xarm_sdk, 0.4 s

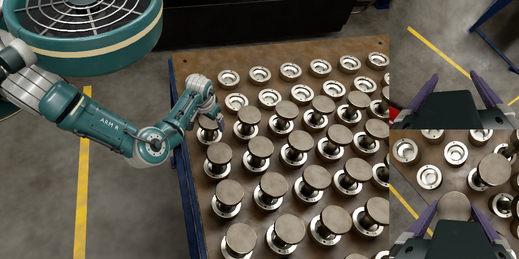R 401 -346 95, 34 -1 -94, -3 -100 0, 76. L 396 296 107, 0 0 -100, 0 -100 0, 80. Camera -147 -652 895, 49 33 -80, 58 -81 3
right.set_servo_cartesian([400.9, -346.0, 95.5, -179.9, -19.6, -1.9])
right.set_gripper_position(812)
left.set_servo_cartesian([396.2, 295.9, 107.2, -180.0, 0.1, 0.0])
left.set_gripper_position(850)

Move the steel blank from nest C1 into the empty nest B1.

right.set_servo_cartesian([402.5, -347.6, 130.6, -179.8, -19.8, -1.9])
right.set_gripper_position(659)
left.set_servo_cartesian([397.0, 295.2, 107.4, -180.0, 0.0, 0.0])
